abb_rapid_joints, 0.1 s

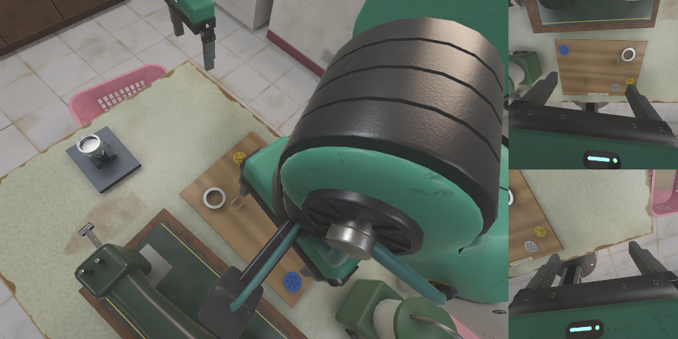R joints 65 60 -45 121 -90 115 -124, 478 -324 248, 0 0 -100, 0 -100 0, 110. L joints 92 22 -65 87 90 -115 66, 609 87 348, 0 0 -100, 0 -100 0, 110. Torso joints 619. Camera 692 87 637, -33 -24 -91, -78 61 12
T_ROB_R: MoveAbsJ [64.6,60.1,-45.4,120.7,-89.9,115.1,-124.3], vmax, fine, tool0;
T_ROB_R: g_MoveTo 110.0;
T_ROB_L: MoveAbsJ [92.0,22.1,-65.4,87.2,90.4,-115.3,65.6], vmax, fine, tool0;
T_ROB_L: g_MoveTo 110.0;
Set_torso [619.0];

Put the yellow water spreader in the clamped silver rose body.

T_ROB_R: MoveAbsJ [64.7,60.0,-45.4,120.7,-89.8,115.2,-124.2], vmax, fine, tool0;
T_ROB_R: g_MoveTo 70.0;
T_ROB_L: MoveAbsJ [92.0,22.0,-65.4,87.2,90.5,-115.4,65.6], vmax, fine, tool0;
